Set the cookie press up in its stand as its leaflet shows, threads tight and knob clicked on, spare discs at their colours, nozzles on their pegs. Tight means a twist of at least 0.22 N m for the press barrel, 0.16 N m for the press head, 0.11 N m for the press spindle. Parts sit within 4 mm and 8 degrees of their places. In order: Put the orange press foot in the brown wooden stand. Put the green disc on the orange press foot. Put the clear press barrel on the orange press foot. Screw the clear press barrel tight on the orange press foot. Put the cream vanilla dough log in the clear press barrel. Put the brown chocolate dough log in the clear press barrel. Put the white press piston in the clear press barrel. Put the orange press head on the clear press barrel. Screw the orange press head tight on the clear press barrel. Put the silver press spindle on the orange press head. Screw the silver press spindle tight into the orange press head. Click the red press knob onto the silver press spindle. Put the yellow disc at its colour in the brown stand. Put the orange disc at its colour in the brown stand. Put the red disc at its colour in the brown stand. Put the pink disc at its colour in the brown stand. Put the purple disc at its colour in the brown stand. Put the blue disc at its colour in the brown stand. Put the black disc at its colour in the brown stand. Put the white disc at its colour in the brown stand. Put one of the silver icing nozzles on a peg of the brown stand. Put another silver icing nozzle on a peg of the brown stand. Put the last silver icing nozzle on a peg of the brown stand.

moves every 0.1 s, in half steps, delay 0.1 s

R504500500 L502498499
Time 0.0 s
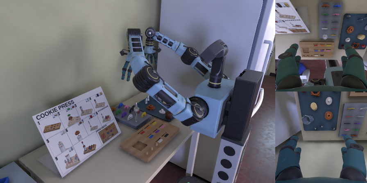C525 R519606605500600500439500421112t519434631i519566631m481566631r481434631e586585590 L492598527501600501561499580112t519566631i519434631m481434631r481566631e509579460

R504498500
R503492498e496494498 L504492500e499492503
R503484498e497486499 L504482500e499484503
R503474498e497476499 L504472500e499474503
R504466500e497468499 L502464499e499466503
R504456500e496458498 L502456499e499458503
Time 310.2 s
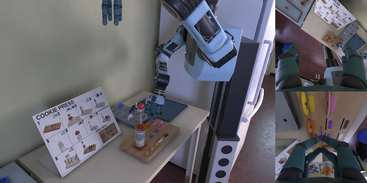C525 R523655505477593470579501439000t518495630i519508631m481505630r481495630e543583595 L474516443500600501502499600112t519566631i519434631m481434631r481566631e527497399

R511526491
Rt501519489i500468478
hold
hold
hold
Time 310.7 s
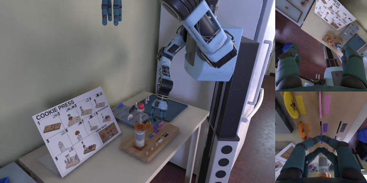C525 R526661503475592468579500439000t519495630i519508631m481505630r481495630e545586593 L474516443500600501503499600112t519566631i519434631m481434631r481566631e527497399

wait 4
R501500502
hold
hold
R500504500
R498510497
R498516497
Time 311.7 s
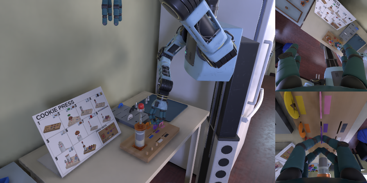C525 R526661503475592468579500439000t519495630i519508631m481505630r481495630e545586593 L474516443500600501502499600112t519566631i519434631m481434631r481566631e527497399

R501518497
hold
hold
hold
hold
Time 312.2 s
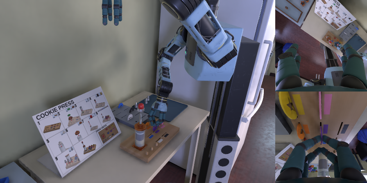C525 R526663503475592468580500439000t519495630i519508631m481505630r481495630e545587592 L474516443500600501502499600112t519566631i519434631m481434631r481566631e527497399

hold
hold
Rt500519490i501468477
hold
hold
R501498502
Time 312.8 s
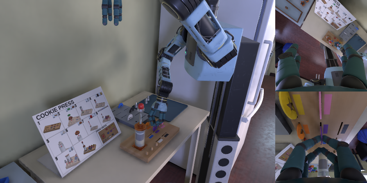C525 R525663503476592468580500439000t519495630i519507631m481505630r481495630e545587591 L474516443500600501502499600112t519566631i519434631m481434631r481566631e527497399

R501490502
R503488501
R504488500
R504492500
hold
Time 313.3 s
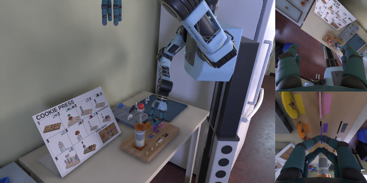C525 R526662503476592468579500439000t519495631i519507631m481505630r481495630e545586592 L474516443500600501502499600112t519566631i519434631m481434631r481566631e527497399

hold
hold
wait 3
R503504501
R502508499
R502514499i501468477
